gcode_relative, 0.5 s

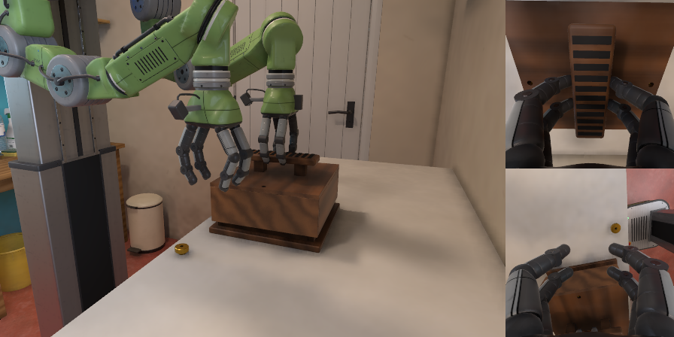R 485 -220 159, 0 0 -100, -98 18 0, 51, tips 19 -33 147, 18 33 147, -18 33 146, -18 -33 146. L 533 -1 155, 0 0 -100, 2 100 0, 43, tips 18 31 146, 18 -28 146, -18 -28 146, -18 31 146. Base. Camera 763 -740 333, -36 90 -26, 93 37 0

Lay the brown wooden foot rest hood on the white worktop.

T1 G91 G1 X-0.4 Y0.0 Z0.0 A0.0 B0.0 C0.0 S50.5
T2 G91 G1 X0.8 Y-0.8 Z13.0 A0.0 B0.0 C0.0 S28.3
